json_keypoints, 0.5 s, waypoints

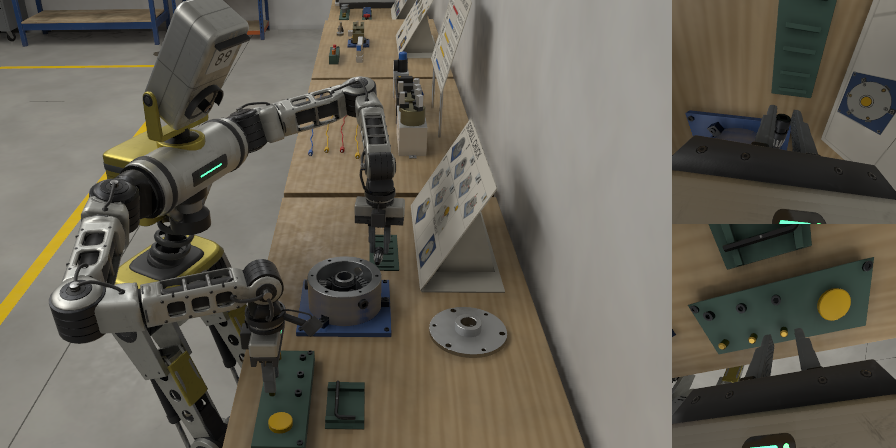R 431 -281 64, 0 0 -100, 44 -90 0, 30. L 415 210 71, 0 0 -100, 94 35 0, 21. Base. Camera 1008 -1063 912, -43 76 -48, 88 48 -2
{"right": {"points": [430.8, -281.3, 183.8, 419.8, -258.1, 63.9, 442.0, -303.4, 63.7]}, "left": {"points": [414.7, 210.3, 191.1, 433.8, 217.3, 71.1, 395.7, 203.1, 71.1]}, "base": [0.0, 0.0, 0.000]}

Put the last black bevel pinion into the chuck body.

{"right": {"points": [430.7, -281.3, 183.9, 419.9, -258.4, 63.9, 441.9, -303.2, 63.8]}, "left": {"points": [420.2, 194.0, 192.0, 430.5, 192.5, 72.1, 410.5, 193.6, 72.0]}}
